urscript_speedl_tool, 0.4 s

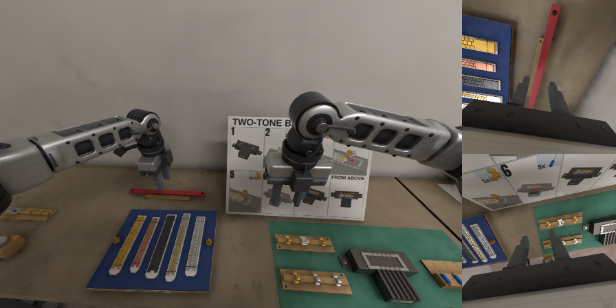R 128 316 250, 0 100 0, 100 0 -3, 39. L -220 394 387, 0 100 0, 6 0 100, 37. Base. Camera 467, 0 59 81, 100 0 0

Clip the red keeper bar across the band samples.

speedl(in_tool([0.000, 0.000, 0.000, 0.00, 0.00, 0.00]), a=5) # right
rq_move(164) # right
speedl(in_tool([0.000, 0.000, 0.095, 0.00, 0.00, 0.00]), a=5) # left
rq_move(169) # left
set_base([0.000, 0.000, 0.000])
